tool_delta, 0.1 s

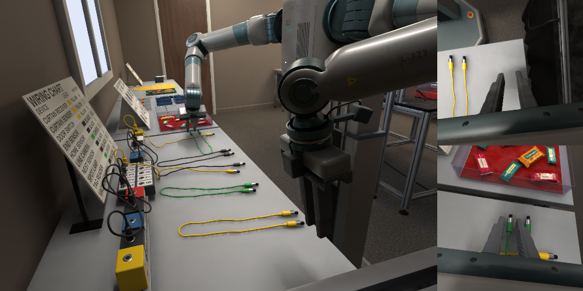R -167 412 1319, -17 77 62, 96 -1 27, 24. L 165 320 401, 16 99 5, 26 0 -96, 24. Base. Camera 447, -2 36 93, 100 6 0

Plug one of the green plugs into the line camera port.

R490500512500500500500 B500500500
